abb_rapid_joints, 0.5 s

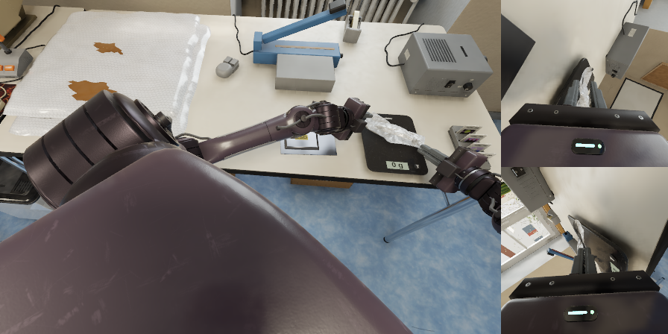R joints 67 15 -100 40 -2 36 3, 709 26 793, 36 85 -38, -51 -16 -85, 2. L joints 14 27 -21 89 -12 -30 -44, 675 201 790, 85 -18 -49, 51 9 86, 22. Torso joints 661. Camera 99 52 1355, 31 38 -87, 77 -64 0
T_ROB_R: MoveAbsJ [67.1,15.0,-100.2,40.3,-2.5,35.8,3.3], vmax, fine, tool0;
T_ROB_R: g_MoveTo 1.6;
T_ROB_L: MoveAbsJ [13.8,27.1,-21.3,88.9,-11.7,-29.9,-44.1], vmax, fine, tool0;
T_ROB_L: g_MoveTo 21.7;
Set_torso [661.4];

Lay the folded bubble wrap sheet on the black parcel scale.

T_ROB_R: MoveAbsJ [67.0,14.9,-100.2,40.0,-2.5,35.9,3.3], vmax, fine, tool0;
T_ROB_R: g_MoveTo 0.2;
T_ROB_L: MoveAbsJ [6.2,32.0,-17.8,97.6,-12.8,-30.2,-41.2], vmax, fine, tool0;
